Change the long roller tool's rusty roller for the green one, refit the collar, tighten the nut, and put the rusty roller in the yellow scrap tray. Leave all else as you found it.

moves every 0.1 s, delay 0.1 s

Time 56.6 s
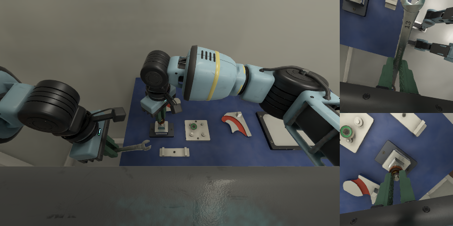C554 R491616328500600500437500422013e567562310 L461605292521598502508500400012e373543281 E500554

R500500500500500500509
hold
hold
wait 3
R500500500500511500500
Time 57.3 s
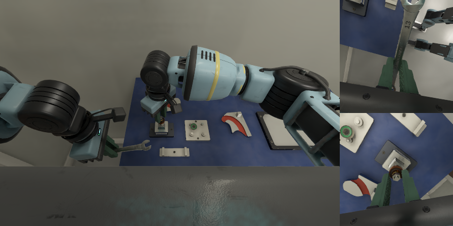C554 R491616328500600500437500422022e566562310 L461605292521598502508500400012e373543281 E500554

R500500500500531500500
R500500499500545500500
R500500499500549500500
R500500500500550500500
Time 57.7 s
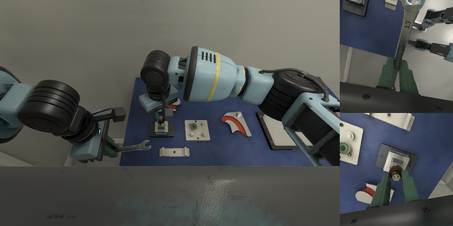C554 R491616328500600500408499461022e566565309 L461605292521598502508500400012e373543281 E500554

R500500500500550500500
R500500500500549500500
R500500500500549500500
R500500500500550500500
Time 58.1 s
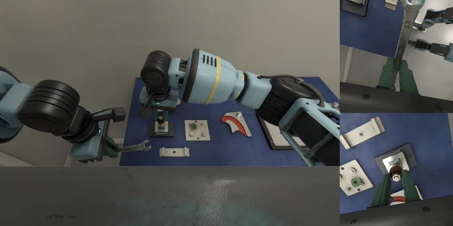C554 R491616328499600500406499534022e566569308 L461605292521598502508500400012e373543280 E500554

R500500500500550500500
R500500500500549500500
R500500500500549500500
R500500500500550500500
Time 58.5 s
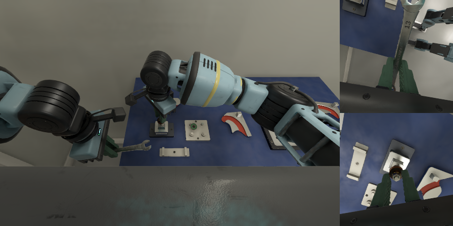C554 R491616328499600501462499593022e565573307 L461605292521598502508500400012e373543281 E500554

R500500500500550500500
R500501500500550500500
R500500500500550501500
R500500500500549501500
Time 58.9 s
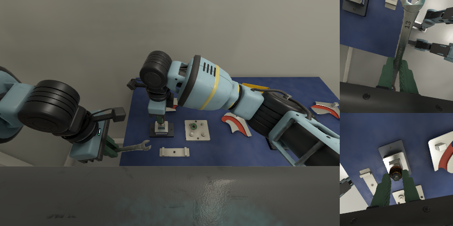C554 R491616328499600501527499596022e563578304 L461605292521598502508500400012e373543281 E500554

R501500500500534500500
R500500500500514500500
R500500500500503500500
hold
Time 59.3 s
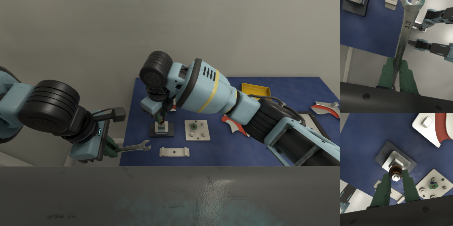C554 R492616328499600501563499578022e562581303 L461605292521598502508500400012e373543281 E500554

hold
R500500499500500500494
hold
R500500500500500500494
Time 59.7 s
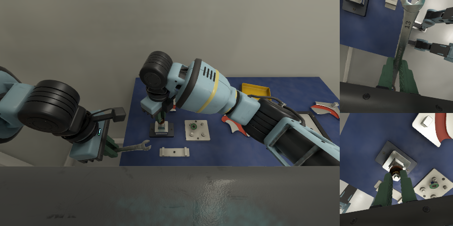C554 R492616328499600501563499577013e562581303 L461605292521598502508500400012e373543281 E500554

hold
R500500500500500500496
hold
R500500500500500500496
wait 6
R500500500500493500500
R500500500500474500500
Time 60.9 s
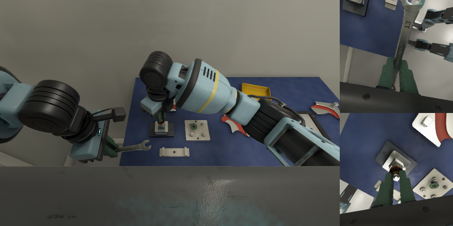C554 R492616328499600501562499578013e562580303 L461605292521598502508500400012e373543281 E500554

R500500500500456499500
R500500500500449499500
R500500501500448500500
R500500501500448500500
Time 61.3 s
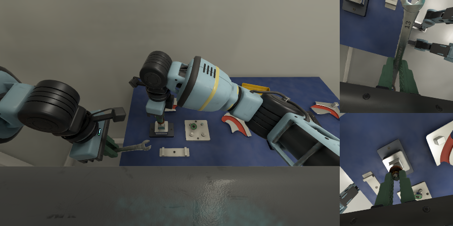C554 R491616328499600501503499600013e564576305 L461605292521598502508500400012e373543281 E500554

R500500500500448500500
R500500500501448500500
R500500500501448500500
R500500500500448500500
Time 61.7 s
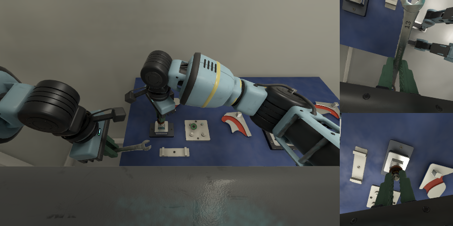C554 R491616328499600500425499566013e566571307 L461605292521598502508500400012e373543281 E500554

R500500500500448500500
R500500500500448500500
R500500500500448500500
R500500500500447500500
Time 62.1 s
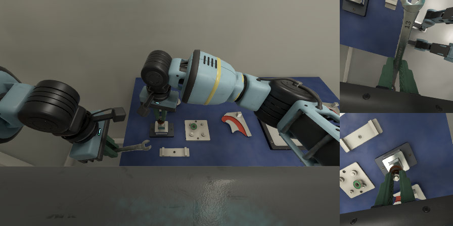C554 R491615328499600499400499503013e566567308 L461605292521598502508500400012e373543281 E500554

R500500500501447500500
R500500500501448500500
R500500500500455500500
R500500500500474500500
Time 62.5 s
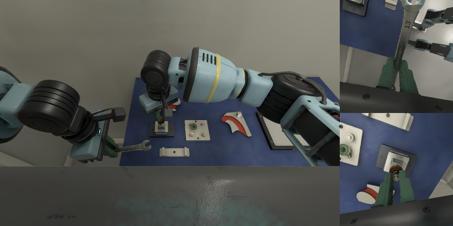C554 R491615328500600500426499432013e566564309 L461605292521598502508500400012e373543281 E500554

hold
hold
R500499500500500500500
R500498500
hold
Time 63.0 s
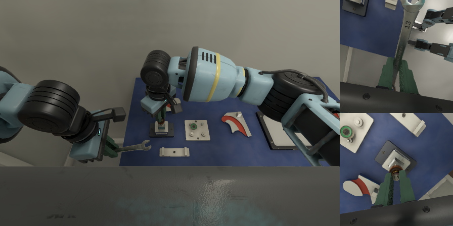C554 R491615328500600500437499422013e567564309 L461605292521598502508500400012e373543281 E500554

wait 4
R500499500
hold
hold
R500499499
hold
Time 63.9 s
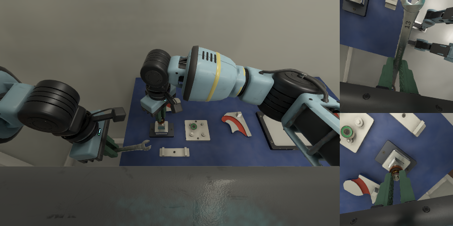C554 R491615328500600500437500422013e567564309 L461605292521598502508500400012e373543280 E500554

R500498500
hold
R500498500
hold
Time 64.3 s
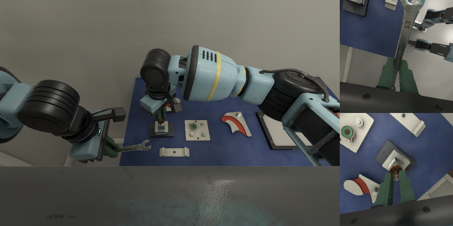C554 R491614328500600500437499422013e567563310 L461605292521598502508500400012e373543280 E500554

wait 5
R501500500
R501501500
R500502500
R500502500
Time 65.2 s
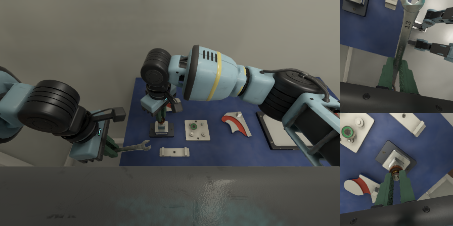C554 R492615328500600500437499422013e567564309 L461605292521598502508500400012e373543280 E500554

R500501500
R500501500
R500501500
hold
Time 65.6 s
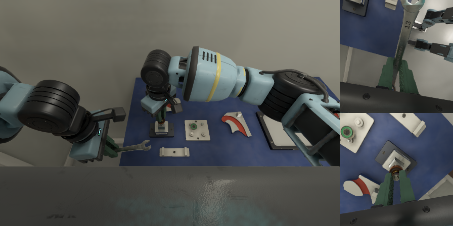C554 R492615328500600499437499422013e567564309 L461605292521598502508500400012e373543280 E500554

hold
R500500500500500500514
R500500500500500500509
hold
hold
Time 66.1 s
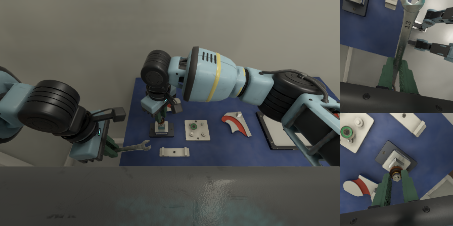C554 R492615328500600499437499422022e567564309 L461605292521598502508500400012e373543281 E500554

hold
hold
hold
R500500500500505500500
R500500500500523500500
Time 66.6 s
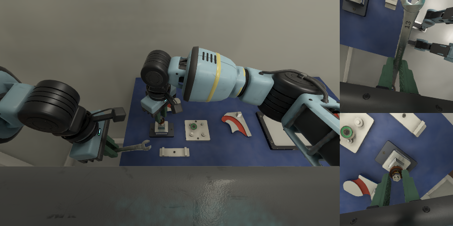C554 R492615328500600499435499424022e567564309 L461605292521598502508500400012e373543281 E500554

R500500500500540500500
R500500500500548500500
R499500500500550500500
R499500500500550500500
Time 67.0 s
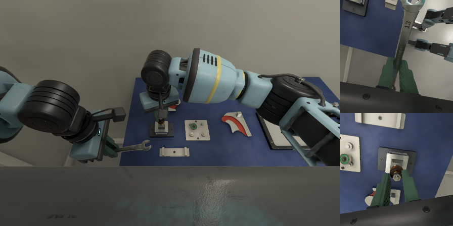C554 R491615328499600500402499481022e566567308 L461605292521598502508500400012e373543281 E500554

R500501500500549500500
R500500500500549500500
R500500500500550500500
R500500500500550500500
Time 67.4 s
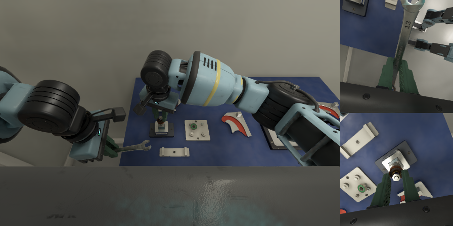C554 R491615328499600500415499553022e565572307 L461605292521598502508500400012e373543280 E500554

R500501499500549500500
R500500500500549500500
R500500500500550500500
R500500500500550500500
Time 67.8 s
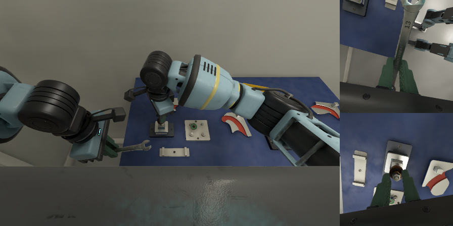C554 R491615328499600501473499596022e564577305 L461605292521598502508500400012e373543281 E500554

R500501500500549500500
R500500500500549500500
R500500500500550500500
R500500500500542500500
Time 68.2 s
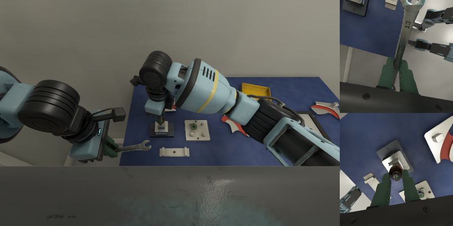C554 R491615328500600501553499585022e561582302 L461605292521598502508500400012e373543281 E500554

R500500500500523500500
hold
hold
hold
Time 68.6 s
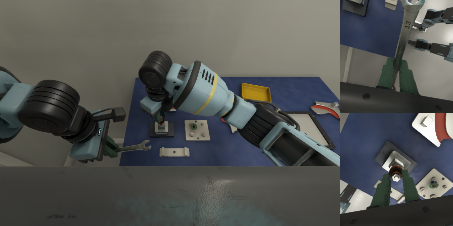C554 R492616328500600501563499578022e560584301 L461605292521598502508500400012e373543281 E500554

hold
R500500500500500500494
hold
R500500500500500500494
R500500500500500500494
